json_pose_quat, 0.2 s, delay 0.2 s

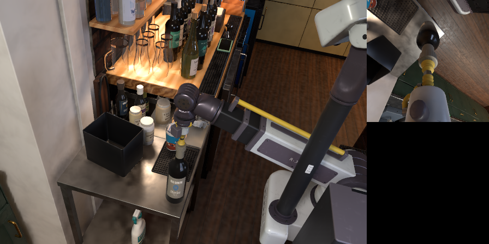R 47 542 304, 0 0 -100, -54 -84 0, 40. Camera -696 399 1046, 75 15 -65, 27 -96 9
{"arm": {"position": [0.047, 0.542, 0.304], "rotation": [0.000, 0.960, -0.281, 0.001], "gripper": 0.040}}

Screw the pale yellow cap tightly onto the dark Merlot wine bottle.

{"arm": {"position": [0.047, 0.542, 0.348], "rotation": [-0.092, 0.955, -0.279, -0.026]}}
